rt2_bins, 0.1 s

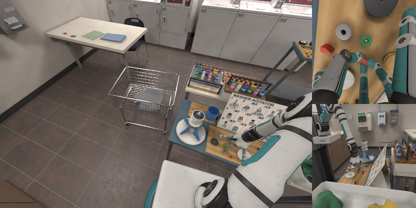R 480 -236 749, 4 9 -99, 79 -61 -2, 12, tips 0 -14 146, 104 -33 137, 8 11 147, -9 11 146, -106 -35 135. Base. Camera 15 206 1645, 59 17 -79, 28 -96 0

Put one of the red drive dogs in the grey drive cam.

0 128 129 132 128 128 128 255 128 128 128 127 128 128 128 128 128 128 128 128 129 128 128 128 128 128
